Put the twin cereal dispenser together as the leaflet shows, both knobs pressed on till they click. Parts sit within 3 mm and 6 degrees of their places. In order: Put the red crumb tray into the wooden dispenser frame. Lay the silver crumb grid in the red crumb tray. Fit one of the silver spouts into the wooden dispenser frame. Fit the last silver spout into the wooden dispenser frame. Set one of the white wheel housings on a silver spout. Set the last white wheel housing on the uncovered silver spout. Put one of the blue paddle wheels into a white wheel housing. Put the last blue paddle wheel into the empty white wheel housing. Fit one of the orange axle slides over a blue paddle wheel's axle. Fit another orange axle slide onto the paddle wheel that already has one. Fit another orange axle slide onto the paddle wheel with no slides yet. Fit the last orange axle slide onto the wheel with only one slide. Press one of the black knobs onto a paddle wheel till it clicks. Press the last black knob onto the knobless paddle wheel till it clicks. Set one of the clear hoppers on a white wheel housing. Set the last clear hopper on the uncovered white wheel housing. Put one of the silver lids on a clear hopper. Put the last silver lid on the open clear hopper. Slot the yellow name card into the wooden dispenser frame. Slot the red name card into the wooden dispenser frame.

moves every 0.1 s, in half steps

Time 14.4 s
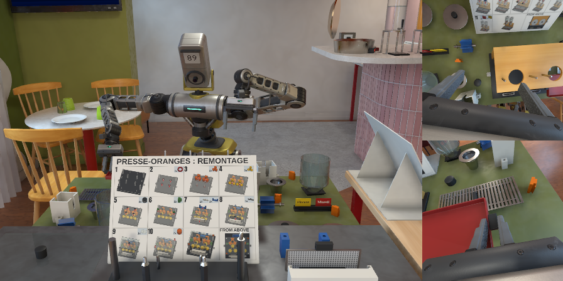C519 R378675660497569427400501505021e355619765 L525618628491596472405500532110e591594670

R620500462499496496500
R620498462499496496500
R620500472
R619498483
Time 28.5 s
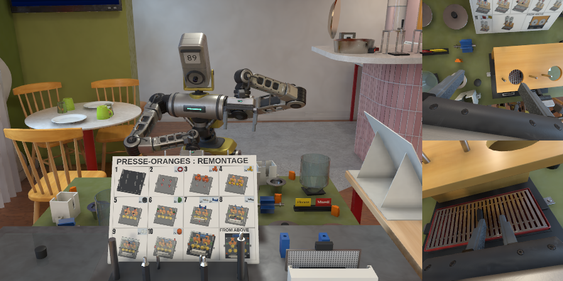C519 R470678648498561421400500503028e402653688 L525618628490596472405500533110e591594670

R387488509511496501500e381468548
R384490509511498501500e381462561
R384492509513498500500e387456574
R383496507514498501500e393452588
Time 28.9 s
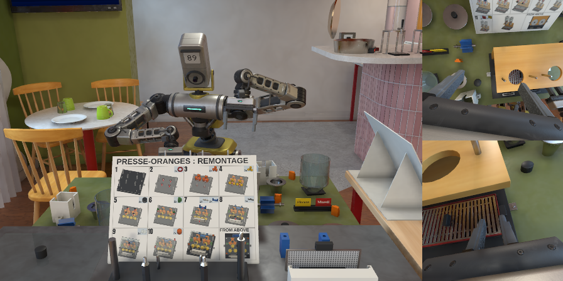C519 R445676650500568427400500500028e377645701 L525618628490596472405500533110e591594670

R380498504514496501500e405444599
R382496506515496503500
R383494510517498501500
R384492512517498501500
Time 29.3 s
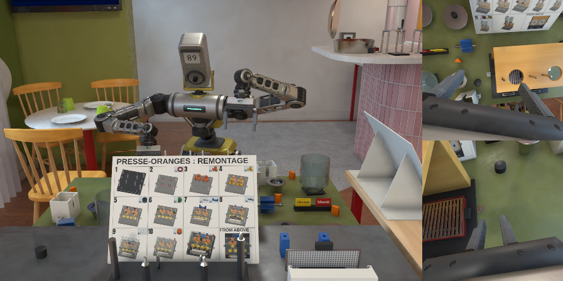C519 R420675652501576435400499498028e360633723 L525618628490596472405500533110e591594670

R384488512517496501500
R385484513518496503500
R385484516521496503500
R388486519520496502500
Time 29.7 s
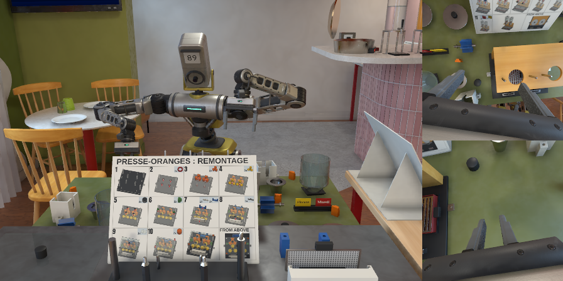C519 R396672655501585447400498494028e354624742 L525618628490596472405500533110e591594670

R391486519518496503500
R409488517515496503500
R432490513510498502500
R462494508
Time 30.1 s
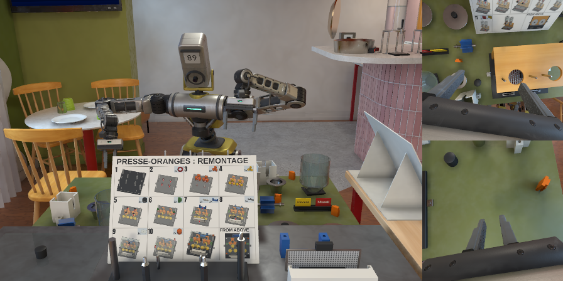C519 R378670659501589454400498492028e353620751 L525618628490596472405500532110e591594670

R487498503503500500500
hold
R500500500501500502500
hold
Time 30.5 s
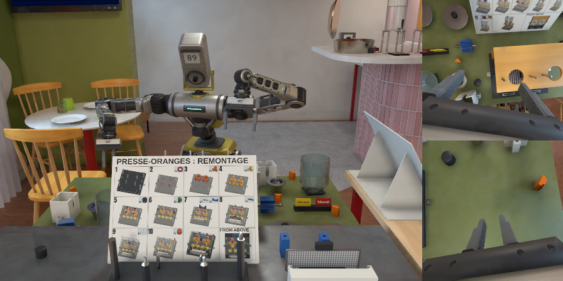C519 R378670659501589455400497492028e354620752 L525618628490596472405500532110e591594670

hold
B500500501
B503500510
B509500526
R502500496 B516501544
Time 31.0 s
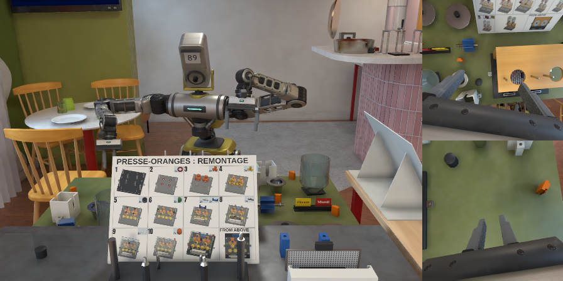C519 R380669654503589455401497489028e353620746 L528618628491596472404500529110e592594672

L502502499 B522501557
B524501563
L503500500 B524501563
R500500500 B521501557
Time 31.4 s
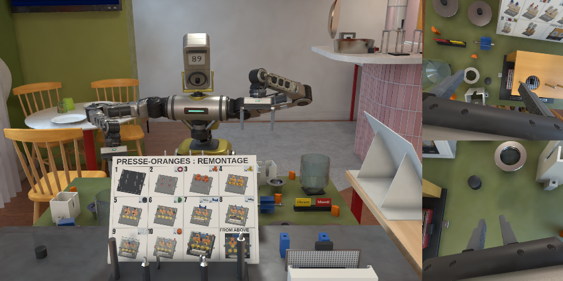C519 R395670627510589457404497471028e352620713 L545618628497596471401500512110e601594683

B517501546
L497500500 B511501529
R500500503
R497500503 L497500500
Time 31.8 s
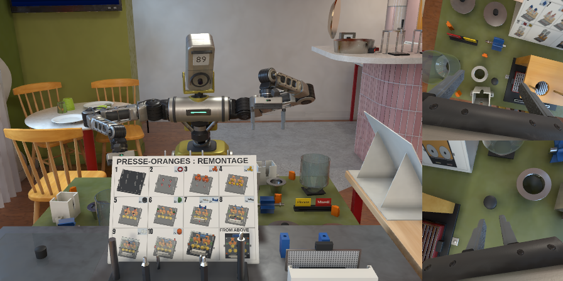C519 R405670614514590458407497462028e354620695 L555619629499596471400500503110e605594689

hold
hold
hold
hold
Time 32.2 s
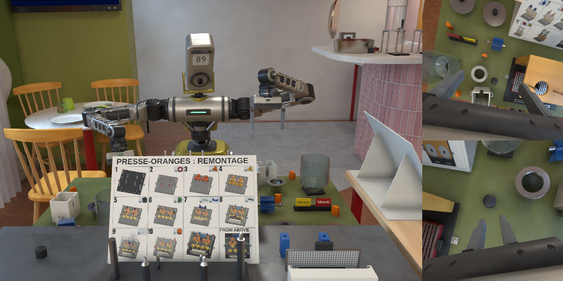C519 R404670615514589458407497463028e354620696 L554618629499596471400500503110e604594689

L510536505508486501500
L519576510516472500500
L524604513520468502500
L526612515518468503496
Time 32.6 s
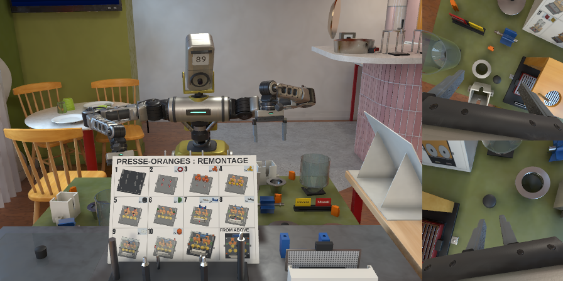C519 R404670615514589458407497463028e354620696 L558635631503598481401500484110e606599689

L526620515517468504500
L526624515517468504500
L524624516517470504500e509532514
L521618516515472506500e505526509
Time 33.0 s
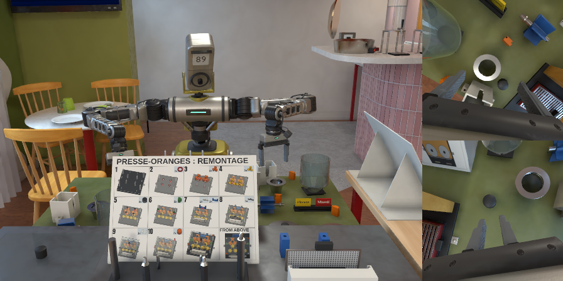C519 R405670615514589458407497463028e354620696 L563661634503600495407500462106e608607692

L516600510511478507500e504516507
L511578507508484506500e501512502
L505542503504490502500e500508497
L501516502
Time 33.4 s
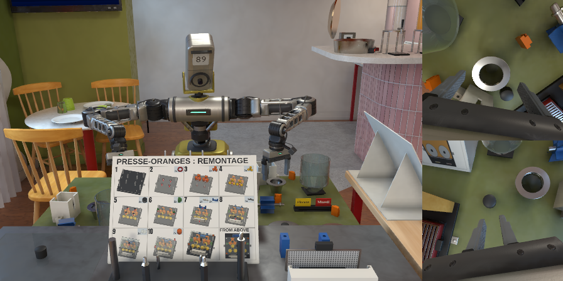C519 R405669615514589458407497463028e354620696 L565675636500600500412500452106e609610692

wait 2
L500498500
hold
L500498500
L500498500
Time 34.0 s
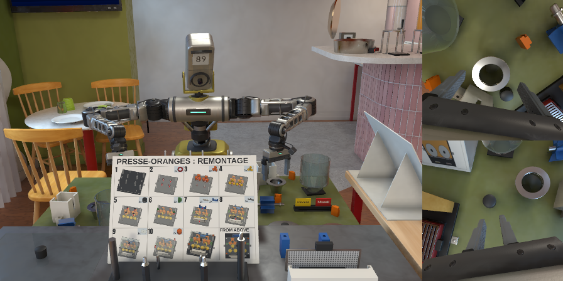C519 R405670615514589458407497463028e354620696 L565675636500600500412500453106e609610692

hold
hold
L503512500
L506526500501502502500
L506534500
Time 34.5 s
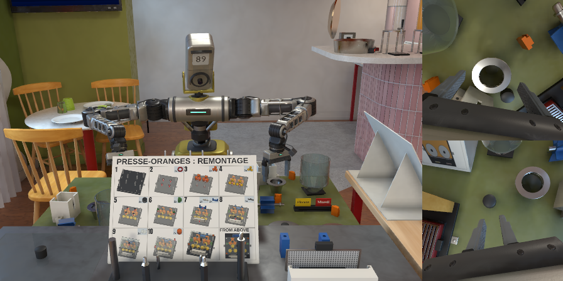C519 R405670615514589458407497463028e354620696 L566677636500600500412500453106e609611692

L502532499498500501500
L500518500
L498506501
hold
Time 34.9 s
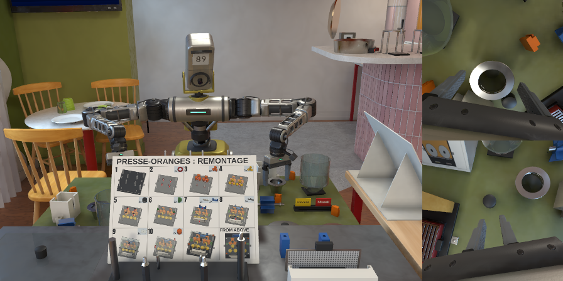C519 R405670615514589458407497463028e354620696 L566682636499600500412499453106e609612692

L500500500500500500473
hold
hold
hold
hold
L500500500500500500492
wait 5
L500502500
hold
hold
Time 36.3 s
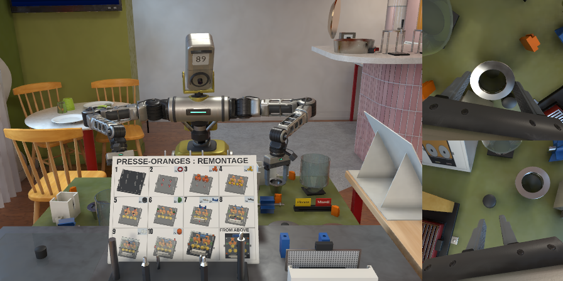C519 R404670615514589458407497463028e354620696 L566682636499600500412499453086e609612692

R484500475511498504500 L500482500
R463502447521496509538 L497456500
R449510430527494511500 L496424498
R442520426532492513540 L496400501
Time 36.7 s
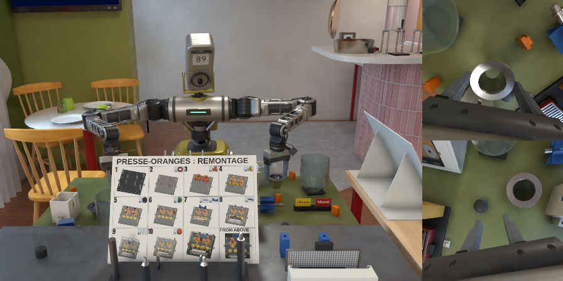C519 R398671606511595470408498460057e357621686 L566673635499600500412499453086e609611693

R442522426532492513540 L487392503501500502500
R446520427532492513538 L478394505503500503500e494470490
R456516435529494512500 L459398501503500503500e485458470
R469514448524494513500 L438404492503500503500e477446454
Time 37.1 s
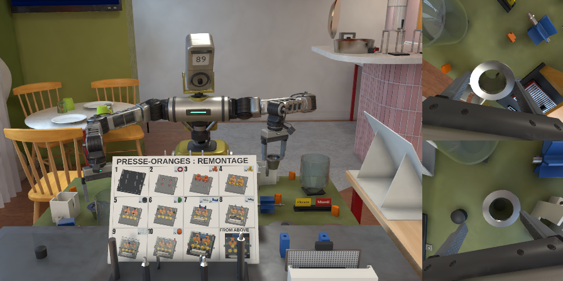C519 R387675591505600493411501454106e370622665 L561650636498600500412498453086e608605691

R481508469515496511500 L418418483503500503500e464436439
R491502486 L404434476e453432432
L393444473e441434427
R499500498500500500500 L389450471e431438428
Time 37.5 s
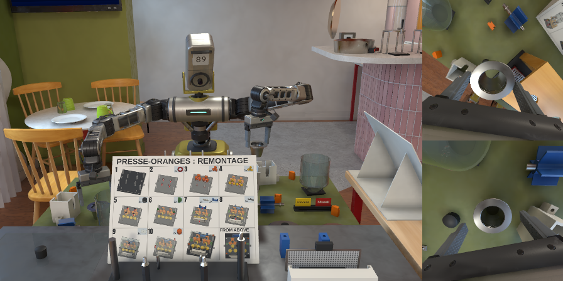C519 R385676587500600500412500453106e377621658 L541635632497600502412498453086e598591677

R500502500 L388452479e425442436
L387452493499500498500e422444445
L388454511e420446455
L389464523497500497500e421450465
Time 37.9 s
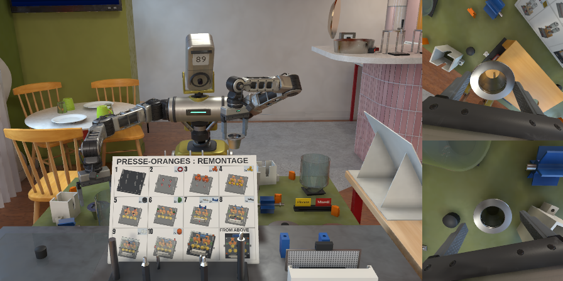C519 R385676587500600500412500453106e377621658 L517625630498600501412499453086e581578664

L403508525e432472469
L425560519499500498500e448496466
L457584511
L481576506
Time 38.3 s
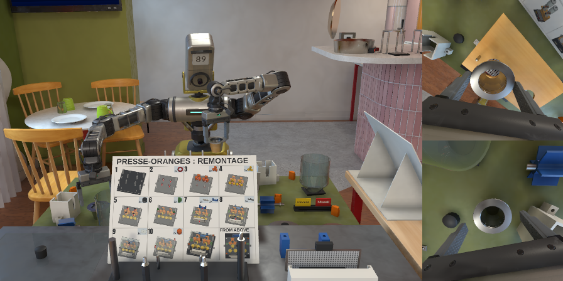C519 R385676587500600500412500453106e377621658 L501633634500600500412500453086e569576657

L496560501
L500548500
L500530500
hold
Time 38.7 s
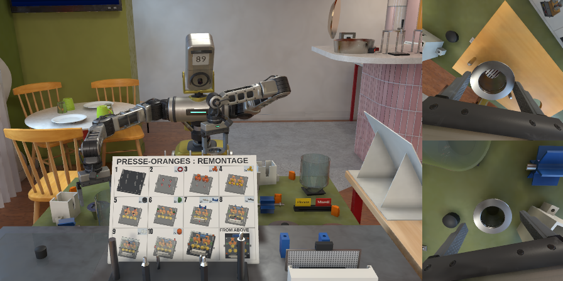C519 R385676587500600500412500453106e377621658 L500644635500600500412500453086e569580655

hold
hold
L500514500499500498500
L501528502
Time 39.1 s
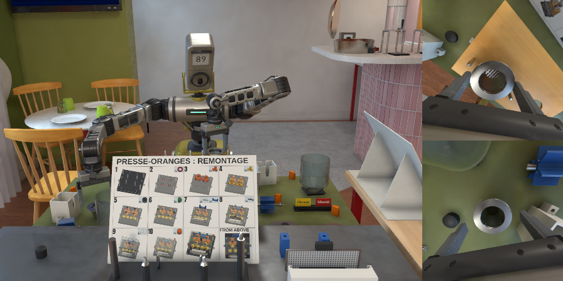C519 R385676587500600500412500453106e377621658 L500645634500600500412500453086e569580654

L501534502
L502532499
L500528500e497504497
L500522500
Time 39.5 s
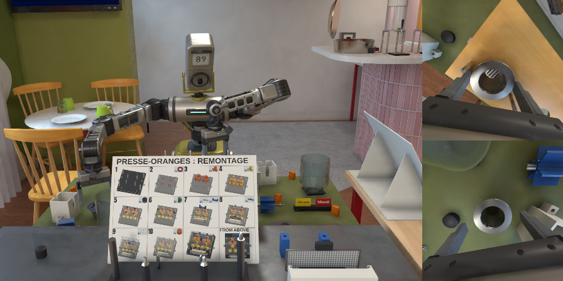C519 R385676587500600500412500453106e377621658 L500652635500600500412500453086e568582653

hold
hold
hold
L500504500499500498514
L499504498499500498511
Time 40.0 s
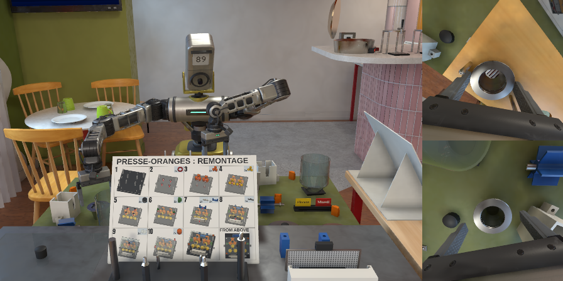C519 R385676587500600500412500453106e377621658 L500653635500600499412500453092e568582653

L499504498
R499500498
R500512500 L500490500
R501534502 L500464497
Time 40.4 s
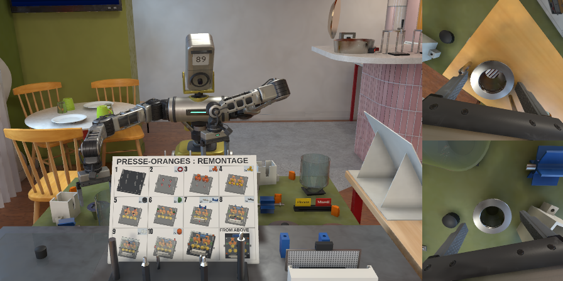C519 R384676587500600500412500453106e377622658 L500653635501600499412500453097e568582653

R501538502 L499444498
R500522500 L499442498
L500456500
R500500500
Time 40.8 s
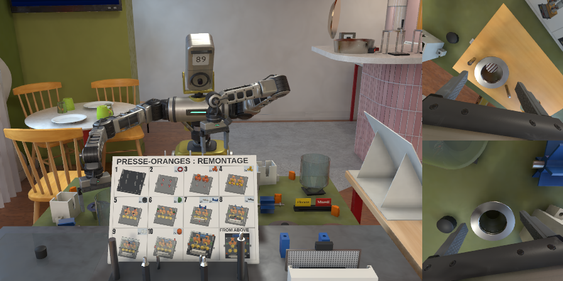C519 R385682587500600500412500453106e378624658 L500642634501600499412500453097e568579655

L500496500
hold
R500500500500500500474
hold
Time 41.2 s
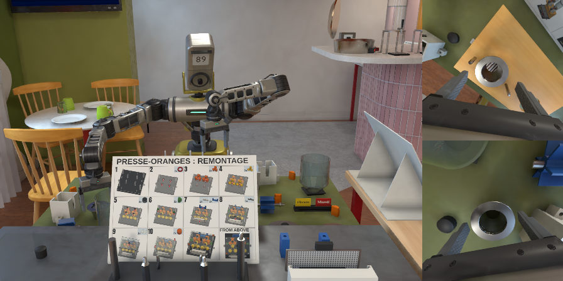C519 R385682587500600500412500453086e378624658 L500641634501600499412500453097e568578655

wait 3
R500500500500500500492
hold
hold
R500480500 L522488520504506505500
R504458505 L549482542506510508503
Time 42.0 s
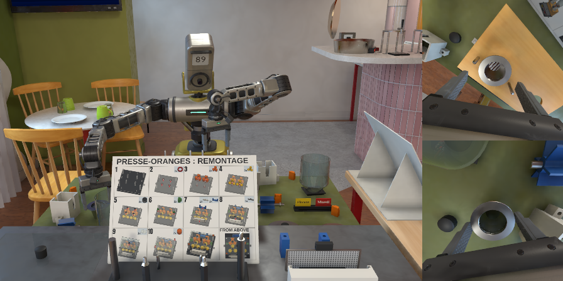C519 R385679587500600500412500453085e377623658 L503640637499600501411499455097e570579656

R525432521500500503500 L570492561508512509500e585518551
R549422537501500504500e479464518 L579514569511512509507e592532559
R570418546503500503500 L579534572512514508500
R584418550504500502500 L577546569511514507512
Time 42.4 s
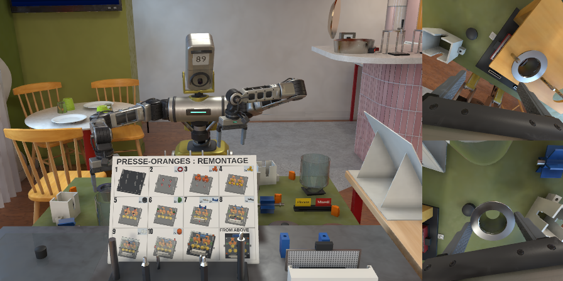C519 R396663594498600501412498453085e374617662 L519643651492599508407496464109e589585668

R593420547 L577554563512514505500
R594422546 L582556559514516504500
R598426548e517464486 L587554547515518503500
R599430552e518446490 L591552536516518500500
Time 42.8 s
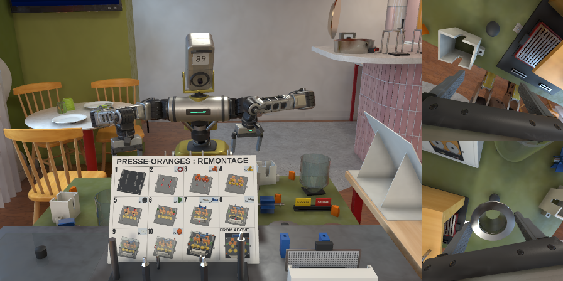C519 R416647604497600501412498453085e375611660 L537655662491598519403496475109e604600683

R599434558e519434494 L596552524514520498500
R598438564499500498500e522438495 L598550514516520497500
R599438568e528442492 L586540509513516497500
R598440569500500497500e535448489 L562530505510512497500
